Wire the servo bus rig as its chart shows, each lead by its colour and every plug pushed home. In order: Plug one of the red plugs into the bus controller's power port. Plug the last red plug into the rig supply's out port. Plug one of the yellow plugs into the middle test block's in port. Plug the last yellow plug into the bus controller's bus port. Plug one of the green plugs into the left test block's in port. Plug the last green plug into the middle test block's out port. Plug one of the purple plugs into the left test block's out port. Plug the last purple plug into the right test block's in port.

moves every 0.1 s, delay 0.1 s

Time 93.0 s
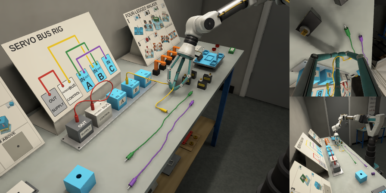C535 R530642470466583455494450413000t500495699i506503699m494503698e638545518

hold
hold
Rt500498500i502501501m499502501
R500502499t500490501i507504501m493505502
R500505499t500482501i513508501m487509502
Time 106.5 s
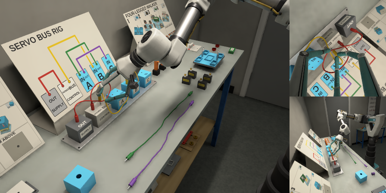C535 R454621429431572511429430514020t500464700i506501695m492501695e566532479

R500499493500523500500
R499499494501525500500
R499499494501524500500
R499499495501522500500e481505467
R499499496500517500500e486502473
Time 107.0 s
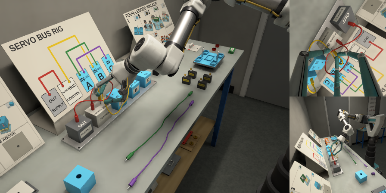C535 R453621430438572531437431534020t500464700i506501695m492501695e558533467

R500499497500512500500e491502482
R501499498500507501500
hold
hold
hold
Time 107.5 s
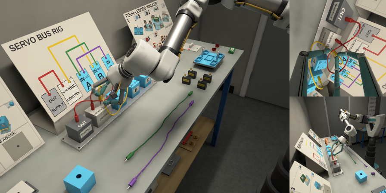C535 R453621430444572541444430545020t500464700i506501695m492501695e555533460

R500499498
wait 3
R500500499
R500501499
R500503499
R500504499
R500504499
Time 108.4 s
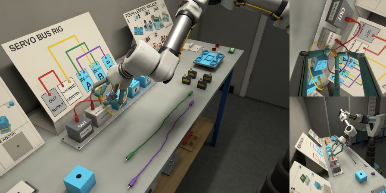C535 R453621430444572542444430545020t500464700i506501695m492501695e555534460

R500504498
hold
hold
R501501499
hold
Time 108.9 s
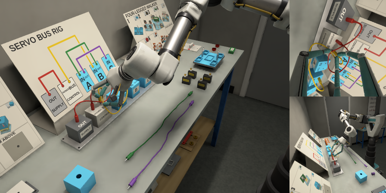C535 R453622430444571542444430545020t500465700i506501695m492501695e554535460

hold
Rt500511500
hold
hold
hold
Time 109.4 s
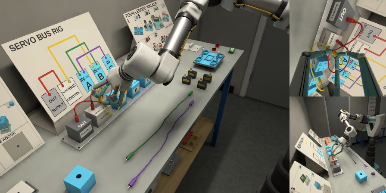C535 R453623430444571542444430545014t500473700i506501695m492501695e554535460

hold
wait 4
R501502499
R501504499
R502507498501500500500
R502509497
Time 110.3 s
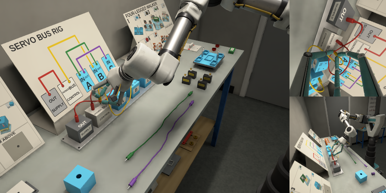C535 R453623430444571542444430545013t500476700i506502695m492502695e554535460

R503510496
R503511496
R503513497
R503514497501500500500
hold
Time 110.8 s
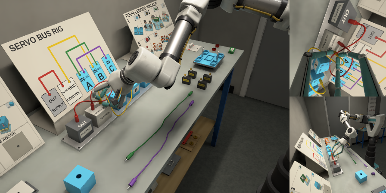C535 R454625429443570542445429544016t500476700i506505695m491506696e553537459

hold
R500505500t500498500
R499501501t500496501e500497498
R498498501t500494501e501497501
R498497501t500493501e501496500
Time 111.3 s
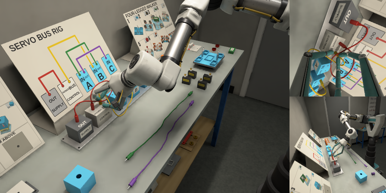C535 R454626429443570543445428543016t500477699i506506695m491507696e553538459

R498498501i487495495m513495496e501499502
Rt500496501i487497495m512497496
hold
hold
hold
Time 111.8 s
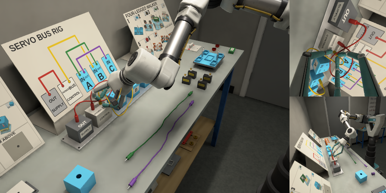C535 R453625429443570543445429543015t500472700i505503695m492503696e553536459

Rt500507499i516510505m488509504
R501499499t500508500i519512506m485511505
R504495497i520512506m484511505
R508488493t500501500i507504502m490507503
R514480489m494504501
R520475486499501500500t500498500i498498499m497501500
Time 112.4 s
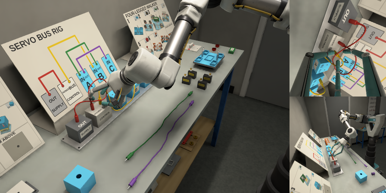C535 R454624429443570543445429543037t500480700i524514701m477514701e553536459

R528473480495502501500t500499500i496497499m500499499e509482507
R535475475490504503500i496497499m502498499e511484512
R535481475482507506500i497498499m502498499e514490522
R530486478475510508500m503498499
R523492482470512508500m504498500
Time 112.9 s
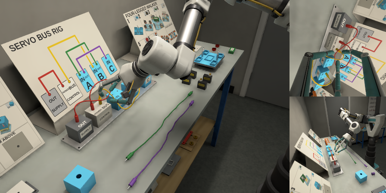C535 R465615421442572538449432552034t500478700i520511700m477514700e557529463

R519496485467513507500m503498500
R518497485466513506500e519521540
R518497485466514505500
R517498485466514503500
R516500485466514501500
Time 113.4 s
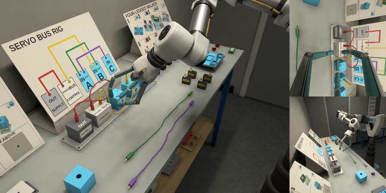C535 R472614415439578517465455582031t500478700i519511699m481511700e565535478

R514501486466514500500
R514503486466514498500e520553532
R514504485466514497500e521567530
R513505485466514495500e521577524
R512507486467514493500e521580516
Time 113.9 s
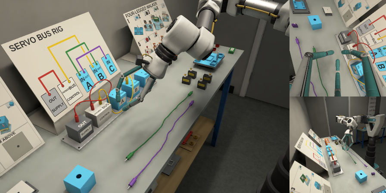C535 R479615407440579489486504599031t500478700i519511699m481511700e572553491

R510508487467514492500e522578509
R510510487468514490500e523586500
R509511486468513489500e524595489
R508512487468513487500e525601476
R506515488469513486500e526600464
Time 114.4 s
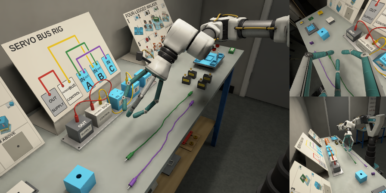C535 R484619400444575464508548587031t500478700i519511699m481511700e580586494

R505520487469512484500e527594453
R505527485471511483500e528587445
R504537482478508486500e527576442
R502543481486506491500e525563443
R500539484493503495500e520547450
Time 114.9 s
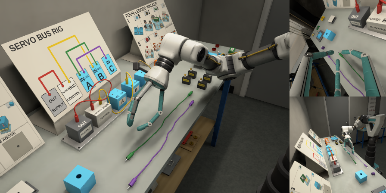C535 R487628393452566442533575558031t500478700i519511699m481511700e590623476

R498530489e514533460
R498517494e508519475
R499508497
hold
hold
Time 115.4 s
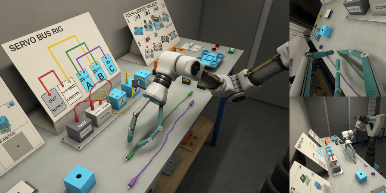C535 R487640389454564439538577552031t500478700i519511699m481511700e595637461

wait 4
R500499498
hold
hold
R500502495
R499506492
R498510487e503509484
R498513485e504513475
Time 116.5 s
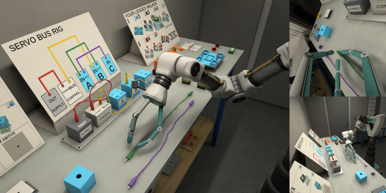C535 R487641388454564439538576552031t500478700i519511699m481511700e595637460

R498514487499500500500e505512476
R498513490
R499512495
R500510498
R501510499
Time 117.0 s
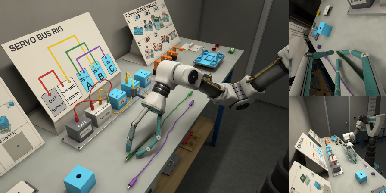C535 R486646384454564439538577551031t500478700i519511699m481511700e597641452

R500509500
R500507500
R500506499
R500505499501500500500i500504501m501504500
Rm501506501
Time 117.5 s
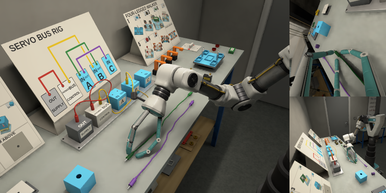C535 R486649384453563438538577551028t500478700i518507698m481507699e598642452

Ri501506502m501507501
Ri501507502m501508501
Ri501508502m501509501
Ri502509502m501510501
Rt500486500i479491493m521492493
hold
Ri485492494m513492495
Ri491499497m507500498
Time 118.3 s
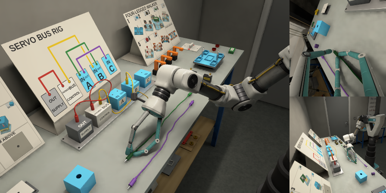C535 R486650384453564439538577552020t500467700i507502696m492502695e598642452

Rm508502498
Ri490499497
Ri489497496
hold
hold
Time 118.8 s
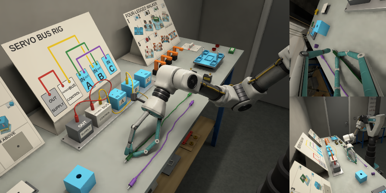C535 R486650384453564439538577552021t500464700i507501695m492502696e598642452

hold
hold
R501486499
R502472501501499501500
R501456507507495507500
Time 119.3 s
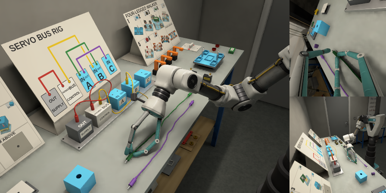C535 R486650384454564439538577552021t500464700i506500695m491503696e598642452

R501450513514491513500
R501454517520487518500
R501462519524485520500
R500469521526484520500e486473534
R499473521527483520500e488472534
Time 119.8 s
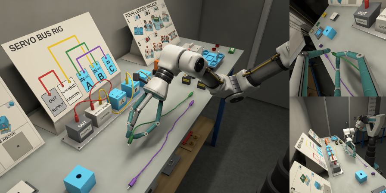C535 R485632390449567445518570569021t500464700i504498694m491505696e591634459

R499475524527483519500e490471535
R498476527528482519500
R496477530529482518500
R495478532529482517500
R494480533530482515500
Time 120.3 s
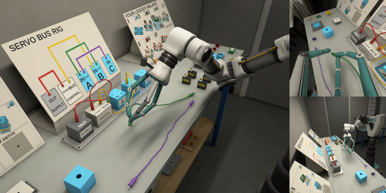C535 R483621401442570459483538591021t500464700i504497694m491506697e587623473

R494481534530482514500
R494484535531481512500
R493486536531481511500
R491489536532481510500
R490490536532482510500
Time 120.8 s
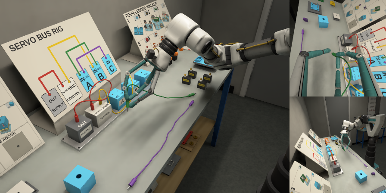C535 R480614416437573474455493589021t500464700i504497694m491506697e585610485

R489493534532482509500e503469523
R489495533532481507500
R488497530533481506500
R487498529533481505500
R485500527533482504500
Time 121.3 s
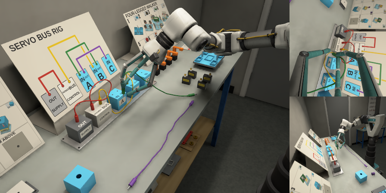C535 R476611431433573490438452562021t500464700i504497694m491506697e586597494

R484503527533482502500
R480510527529484501500
R477516527524487500500
R480518521516492500500
R486515514
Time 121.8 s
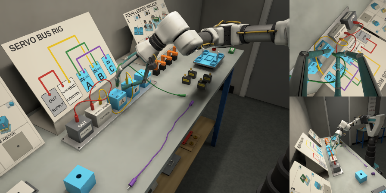C535 R469613441431572504430432524021t500464700i504497694m491506697e585590496

R493510506e502500501
hold
hold
hold
hold
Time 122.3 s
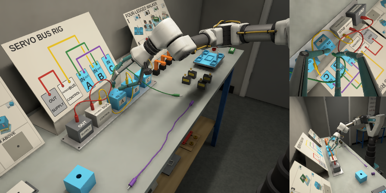C535 R465619447431572508429431513021t500464700i504497694m491506697e585590497

R500498497498500500500
R499498495496500500500
R498498493492500499500
R497498492490500499500
R497497493490500499500
R498497494492500499500
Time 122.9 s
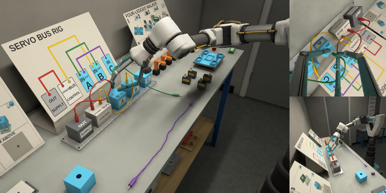C535 R464618445431573503429432518021t500464700i504497694m491506697e585590496

R499498496
hold
hold
hold
R501501495
R501503493
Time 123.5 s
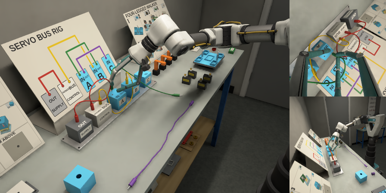C535 R463618444432573498428434522021t500464700i504497694m491506697e586591496

R502505493
R501505496
R501505498
R501505499
R501505499
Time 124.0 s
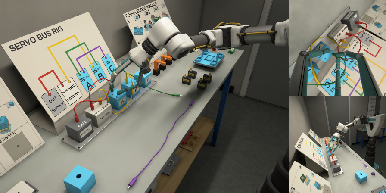C535 R464620442432573498428434522021t500464700i504497694m491506697e586592496

R501505499
R501504499
R500504499
R500503498
R500504499
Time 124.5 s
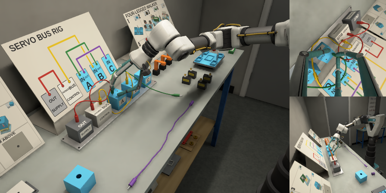C535 R464622442432573498428434522021t500464700i504497694m492506697e586593496

hold
hold
hold
hold
R501499499
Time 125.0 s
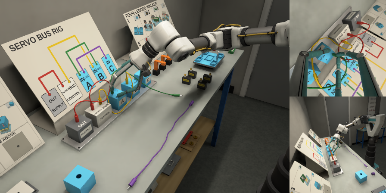C535 R464623442432573498428434522021t500464700i504498694m492507696e586594496

R501496499
R501494499
R501493499
R501492498
hold
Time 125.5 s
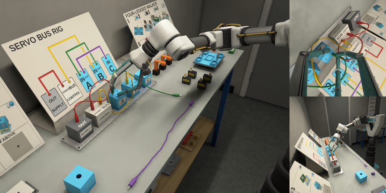C535 R464621442432573498428434522021t500464700i503497694m492506697e586593496

R501496499
hold
R501498499
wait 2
R499499498
R498499498
R498500498
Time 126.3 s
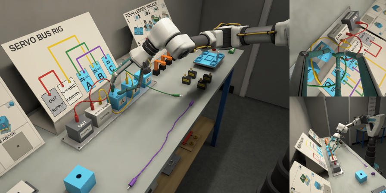C535 R464620442432573498428434522021t500464700i503497694m492506697e586592496

R499501498
R500503498
R500504498
R500504498
R500503498
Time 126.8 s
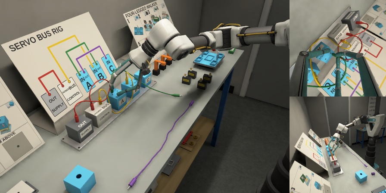C535 R463621442432573498428434522021t500464700i503497694m492506697e586593495

R501503498
R501503499
R501503499
hold
hold
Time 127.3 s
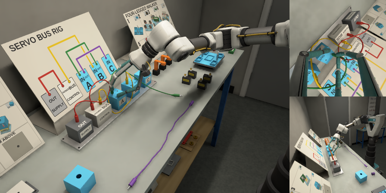C535 R463622442432573498428434522021t500464700i504497694m492507696e586594495

Rt500514500
hold
Rt500514500
hold
Rt500504500
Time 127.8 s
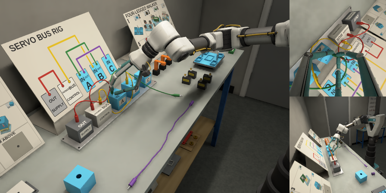C535 R463622441432573498428434522012t500479700i504498694m492507696e586594495

hold
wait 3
R501502501503500499500
R501501502505500498500
R501501503509500497500e492490499
R500502503512500497500
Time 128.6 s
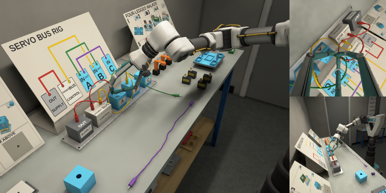C535 R464622442432573499428434521009t500483700i504498694m492507696e585593495

R501504503511500497500
R502506502508500497500
R503508502505500498500
R503511501
R503512500
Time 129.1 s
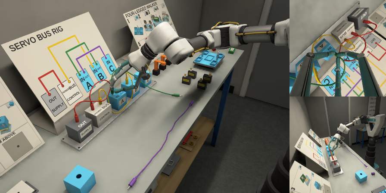C535 R464623443434575508426434513010t500483700i505500694m491507697e582590494

R504513500
R504514500i491494497
R503515500i491492496m510493496
R503513499i490490495m509492496
R502512499
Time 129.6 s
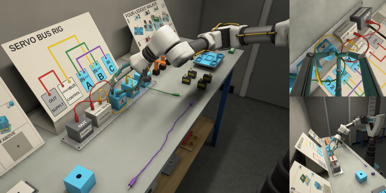C535 R465625444434574509427433512013t500483700i506505695m490510697e583592494

R500507499
R498503499
R497500499
R497497498
Ri496499498
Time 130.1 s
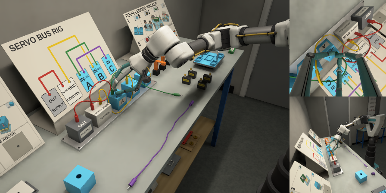C535 R465626444434575509426434512011t500483700i498496691m493512696e583592494

Ri494498497m506493498
Ri492497496m506493498
hold
Ri496498498m506494497
hold
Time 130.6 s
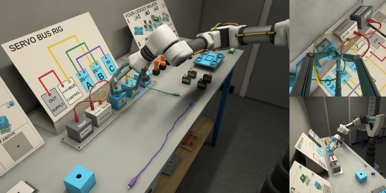C535 R464625444435575509426434512015t500483700i488492687m493507696e582591494

R501500497
R503500496
R506500496
R509500497
R510499497
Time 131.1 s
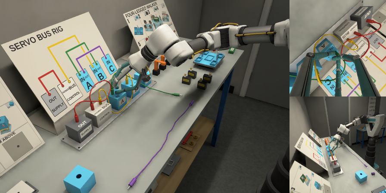C535 R465625444435575509426434512016t500483700i487491686m493507695e582591494

R509499497500500500500m509494497
R506499497m511495496
hold
hold
Ri500501500
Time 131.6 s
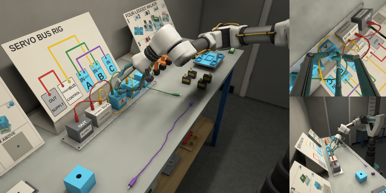C535 R467625444435575509426434512012t500483700i487490685m504502692e584592495

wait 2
R504498498t500498500i530520514m479508508
R506496497t500496500i532521514m477509508
R509493496500500498500
R510490495499500494500e496487502
R508486494498500486500
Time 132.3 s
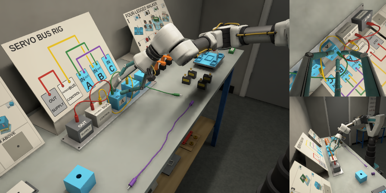C535 R469624443436576509425435512029t500479700i518510699m482510699e585592495

R505483493497499479500
R501483493497498473500
R498484493496498471500
R496487493497498476500
R496490494497499483500
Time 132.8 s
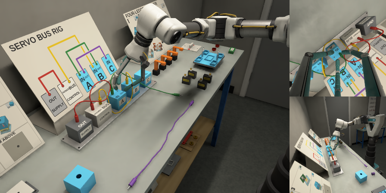C535 R472620441461592504409461513030t500479700i519511699m481511699e574580491

hold
hold
R500498499500500498500
hold
hold
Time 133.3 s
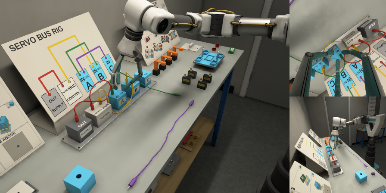C535 R472619440472596502405472513030t500479700i519511699m481511699e568575486

hold
R500500501500496500500
R499501504500491501500
R498502508500485501500
R497502510500481500500
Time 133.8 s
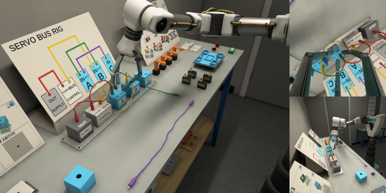C535 R471619441472596501404472508030t500479700i519511699m481511699e569575486

R496503512501478500500
R495503511501478500500
R493503509501479500500
R491502507500482500500
R489502503500487500500
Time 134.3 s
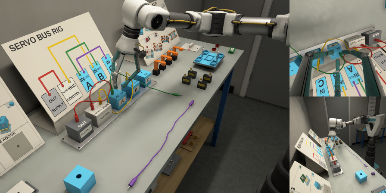C535 R470621444473596494405473482030t500479700i519511699m481511699e571575489

R489502498
R489501495
R489501494
R490500496
R492500496
